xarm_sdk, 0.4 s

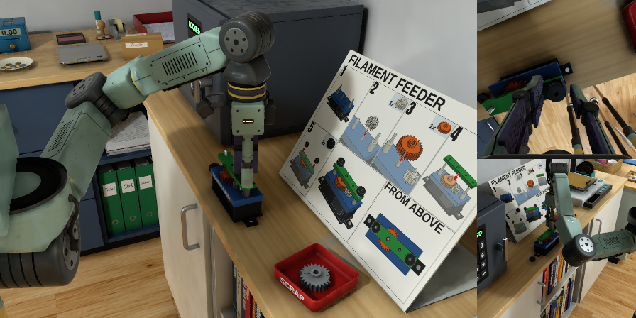R 583 118 962, 0 0 -100, -28 -96 0, 38. Base. Camera 340 -564 1405, 27 82 -50, 95 -32 0
arm.set_servo_cartesian([583.4, 118.0, 962.5, -179.9, 0.0, -16.3])
arm.set_gripper_position(267)
base.move(0.0, 0.0, 0.0)

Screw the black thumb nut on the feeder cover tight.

arm.set_servo_cartesian([583.7, 118.7, 962.4, -179.9, 0.0, 9.2])
arm.set_gripper_position(263)
base.move(0.0, 0.1, 0.0)
